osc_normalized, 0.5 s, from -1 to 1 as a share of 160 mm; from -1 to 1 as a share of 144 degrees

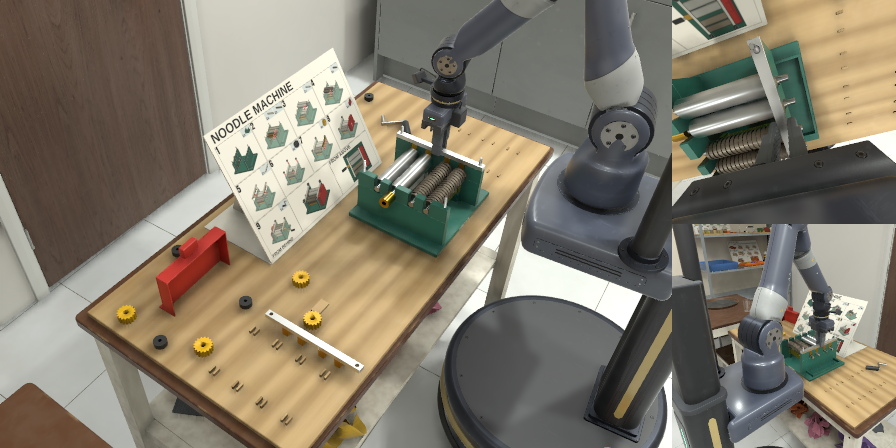R 400 38 890, 0 0 -100, -10 -100 0, 13. Base. Camera 16 1198 1791, 35 -63 -69, -87 -49 1

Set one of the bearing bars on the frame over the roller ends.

[0.000, 0.000, 0.013, 0.000, 0.000, 0.000, 0.57, 0.000, 0.000, 0.000]
